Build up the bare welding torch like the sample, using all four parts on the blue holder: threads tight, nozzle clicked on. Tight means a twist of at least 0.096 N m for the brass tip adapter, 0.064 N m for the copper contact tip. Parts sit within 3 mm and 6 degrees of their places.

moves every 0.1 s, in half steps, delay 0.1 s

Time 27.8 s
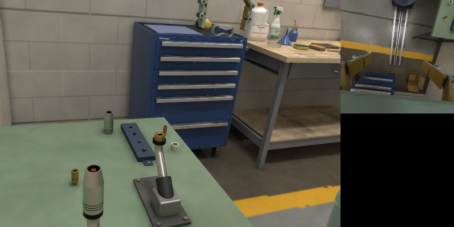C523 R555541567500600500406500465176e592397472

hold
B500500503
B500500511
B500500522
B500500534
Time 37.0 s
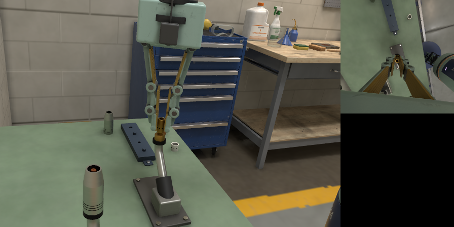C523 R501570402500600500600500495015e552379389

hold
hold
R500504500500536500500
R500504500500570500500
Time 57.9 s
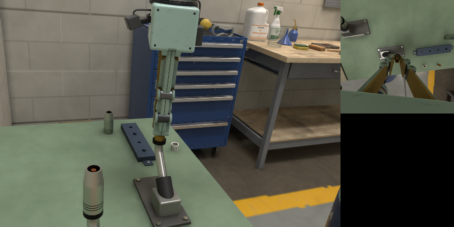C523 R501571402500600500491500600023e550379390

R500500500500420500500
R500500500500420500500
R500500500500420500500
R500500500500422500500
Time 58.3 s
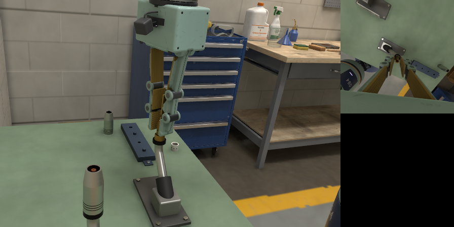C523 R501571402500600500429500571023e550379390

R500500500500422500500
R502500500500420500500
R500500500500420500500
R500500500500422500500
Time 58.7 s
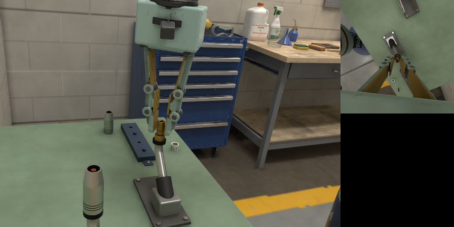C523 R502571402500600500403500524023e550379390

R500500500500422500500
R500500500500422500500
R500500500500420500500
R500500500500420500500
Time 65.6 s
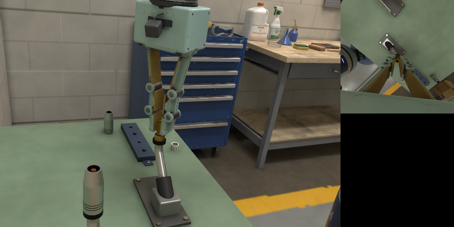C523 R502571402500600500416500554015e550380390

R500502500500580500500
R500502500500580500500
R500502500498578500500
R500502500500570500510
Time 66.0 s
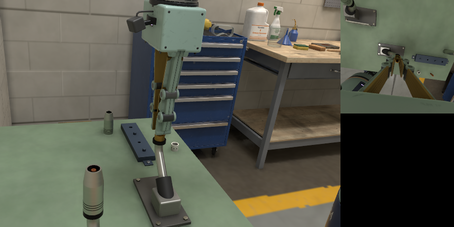C523 R502571402500600500463500593015e550380390

R500502500500542500508
R500502500500504500500
R500500500500462500500
R500498500500432500500
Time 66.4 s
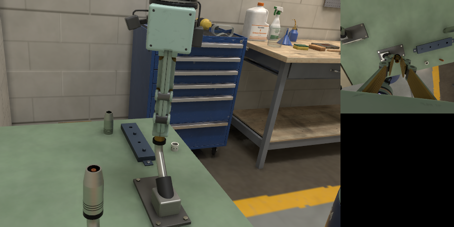C523 R502571402500600500501500600024e550380390

R500500500500422500500
R500500500500420500500
R500500500500420500500
R500500500500422500500
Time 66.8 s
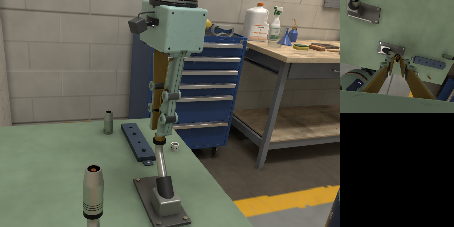C523 R502571402500600500448500585023e550380390

R500500500500422500500
R500500500500422500500
R500500500500422500500
R500500500500422500500
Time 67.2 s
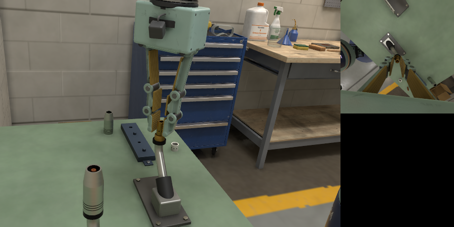C523 R502571402500600500408500540023e550380389

R500500500500422500500
R500500500500422500500
R500500500500422500500
R500500500500422500500
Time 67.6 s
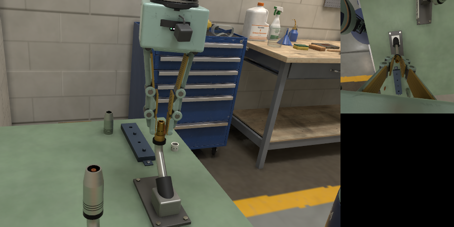C523 R502571402500600500402500480023e550380390

R500500500500422500500
R500500500500422498500
R500500500500422498500
R500500500500422500500
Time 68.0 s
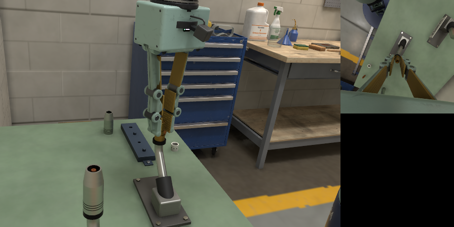C523 R502571402500600500431500428023e550380390

R500500500500420500500
R500500500500422500500
R498500500500422500500
R500500500500422500500
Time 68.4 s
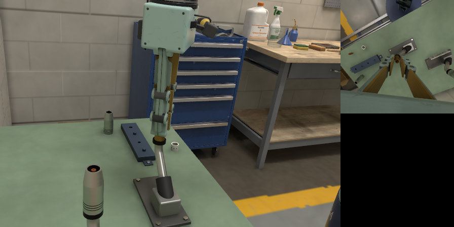C523 R502571402500600500485500401023e550380390

R500500500500422500500
R500500500500422500500
R500500500500422500500
R500500500500422500500
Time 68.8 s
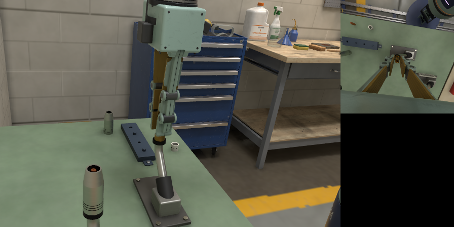C523 R502571402500600500537500407023e550380390

R500500500500422500500
R500500500500422500500
R500500500500422500500
R500500500500422500500
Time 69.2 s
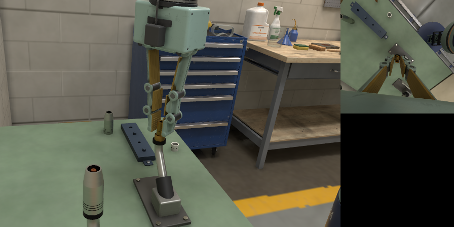C523 R502571402500600500584500445023e550380390

R500500500500426500486
R500500500500454500500
R500500502500482500500
hold
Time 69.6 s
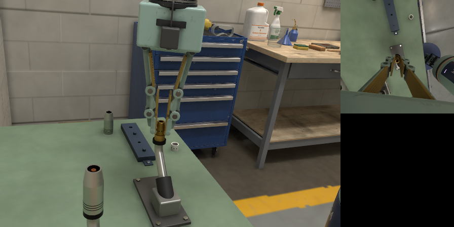C523 R501571402500600500600500500015e550380390

hold
hold
R500500500500502500504
hold
hold
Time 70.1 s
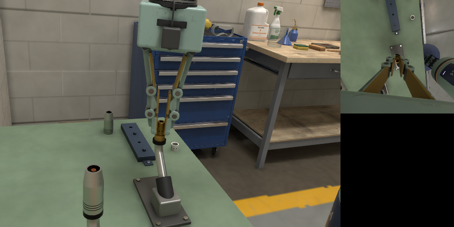C523 R501571402500600500600500502015e550380390

R500500502500534500500
R500500502500568500500
R500500502500580500500
R500500500500580500500
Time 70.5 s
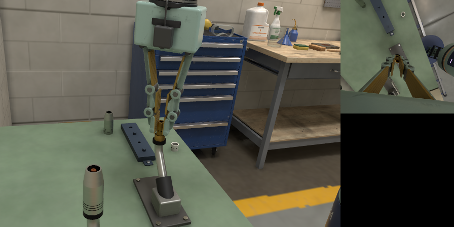C523 R501571402500600500595500470015e550380390

R500500500500580500500
R500500500500580500500
R500500500500578500500
R500500500500578500500
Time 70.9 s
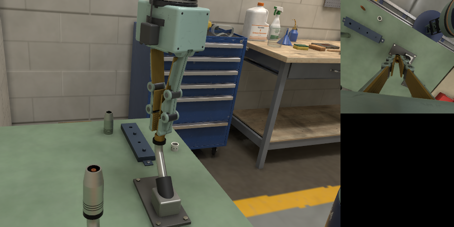C523 R501571402500600500560500420015e550380390

R500500500500580500500
R500500500500578500500
R502500500500578500500
R502500500500580500500
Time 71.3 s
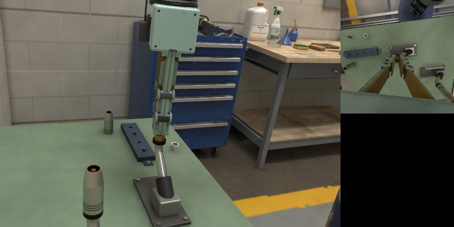C523 R501571402500600500503500400015e550380390

R500500500500578500500
R500500500498578500500
R500500500500578500500
R502500500500578500500
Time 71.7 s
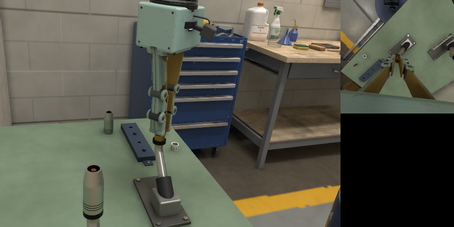C523 R501571402500600500445500416015e550380390

R500500500498578500500
R500500500498580500500
R500500500500580500500
R500500500500580500500
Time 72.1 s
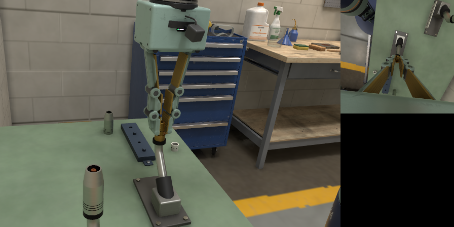C523 R501571402500600500410500456015e550380390

R500500500500578500500
R500500500500578500500
R500500500500580500500
R500500500500580500500
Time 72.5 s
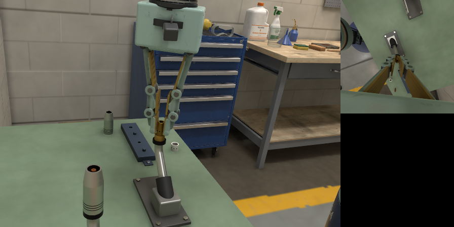C523 R501571402500600500403500523015e550380390

R500500500500580500500
R500500500500580500500
R500500500500580500500
R500500500500578500500
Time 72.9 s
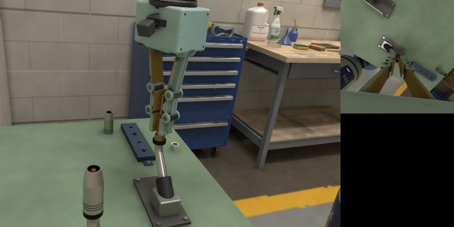C523 R501571402500600500434500575015e550380390

R500500500500580500500
R500500500500580502500
R500498500500576502500
R500498500500552500500
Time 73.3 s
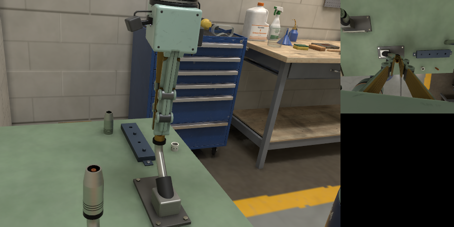C523 R501571402500600500481500598015e550380390

hold
hold
hold
hold
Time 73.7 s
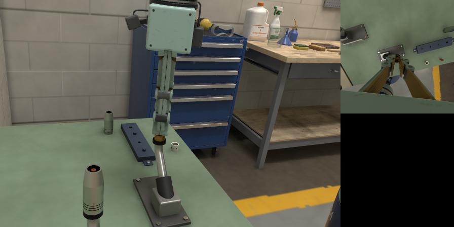C523 R501571402500600500504500600015e550380390

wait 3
R500498500500498500510
R500498500500492500508
R500498500500464500500
R500498500500434500500
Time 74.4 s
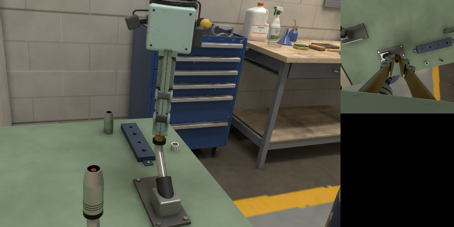C523 R501571402500600500501500600023e550380390

R500500500500422500500
R500500500500422500500
R500500500500428500485
R500500500500454500500
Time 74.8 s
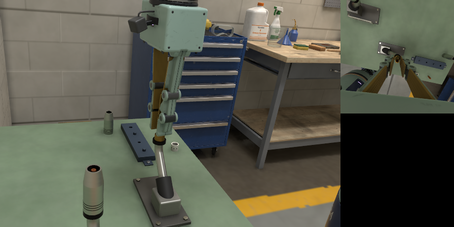C523 R501571402500600500455500589023e550380390

R500500502500482500500
R500500500500496500500
hold
hold
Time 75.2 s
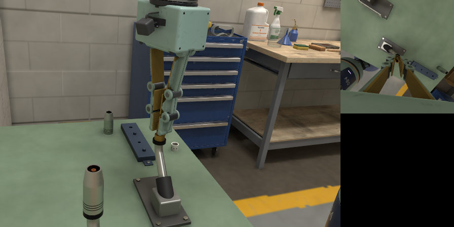C523 R501571402500600500431500573014e550380390

R500500502500534500500
R500500500500570500500
R500500500500582500500
R498500500500582500500
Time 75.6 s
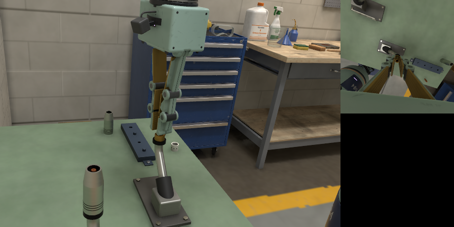C523 R502571402500600500445500584015e550380390

R500500500500574500500
R500500500500546500500
R500500500500516500500
hold
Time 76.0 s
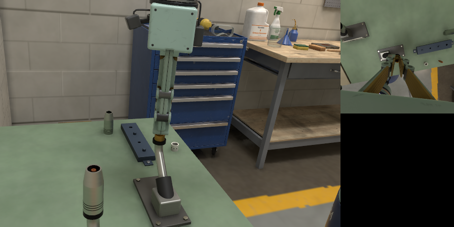C523 R502571402500600500501500600015e550380390

hold
hold
hold
R500502500
hold
hold
R500502502500500500517
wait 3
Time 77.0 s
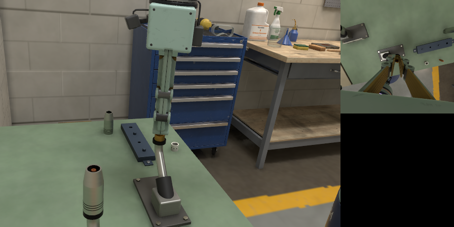C523 R502571402500600500502500600015e550380390

hold
hold
hold
hold
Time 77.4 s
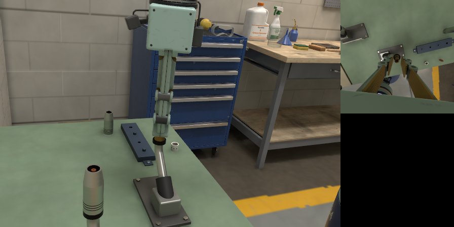C523 R502571402500600500502500600031e550380390

hold
hold
R500476500500492500510
R500452502500482500500
R504434516500474500500
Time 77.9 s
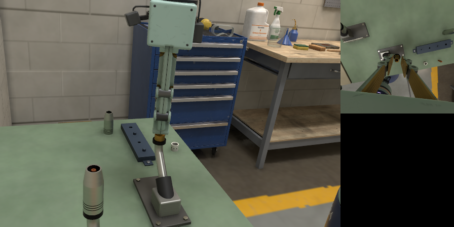C523 R501570402500600500500500600032e552379389

R507438533500466500500
R516466561500462500500
R518502581500462500500
R519536589500462498500
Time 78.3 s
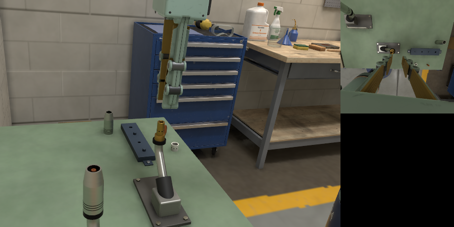C523 R504558412499600500472500596042e564373390

R521554586502462498500
R518562583504462500500
R520568578504460500500
R519570572506462499500
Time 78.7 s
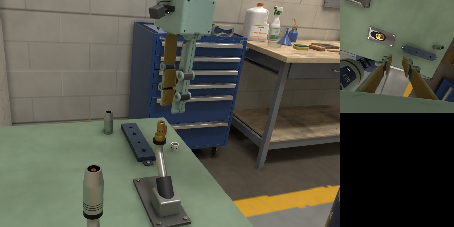C523 R508569430500600498445502584042e558379405

R517574571506462499500
R517578565504462500500
R516578563504462502500
R513572551506462501500
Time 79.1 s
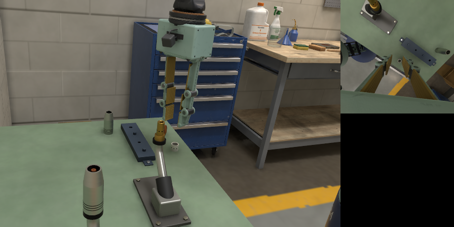C523 R511583443500600498426502567042e547389421

R512564539506462499500
R508550523504470500500
R505534514504478500500
R502516504
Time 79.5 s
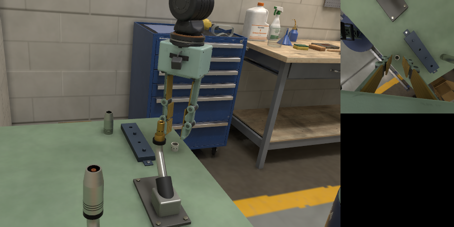C523 R514598452500600499410501543042e539399434

hold
hold
R500500500500500502500
hold
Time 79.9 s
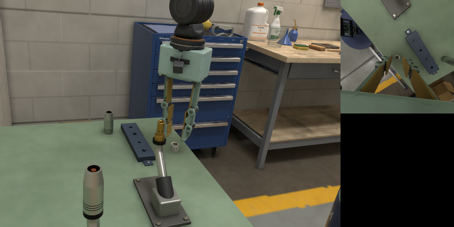C523 R514599452500600500408500540042e538401434

R500500502500500500500
R500500500
hold
R500502500
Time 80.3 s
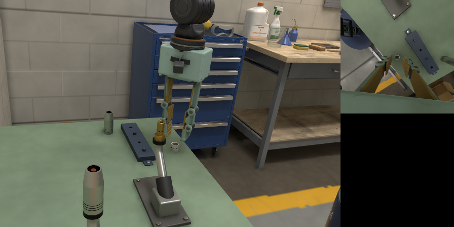C523 R514599452500600500408500540042e538401435

R500518500
R502532500
R500538500
R500534500
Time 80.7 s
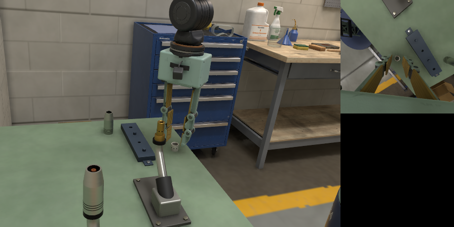C523 R514604452500600500408500540042e535403436

R500524500
R500514500
hold
R500502500
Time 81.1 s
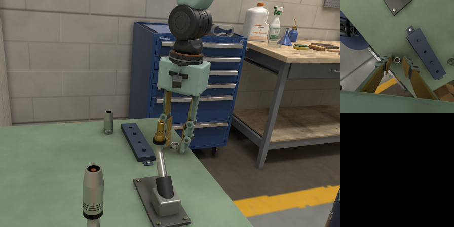C523 R514609452500600500408500540042e532408439

hold
R500500500500500500473
hold
hold
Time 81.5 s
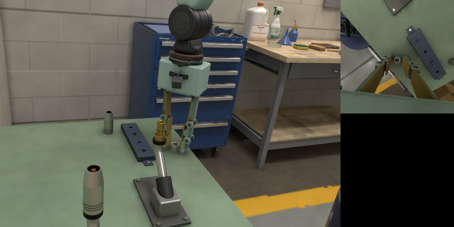C523 R514609452500600500408500540038e531408439

hold
hold
hold
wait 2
R500474500500492500500
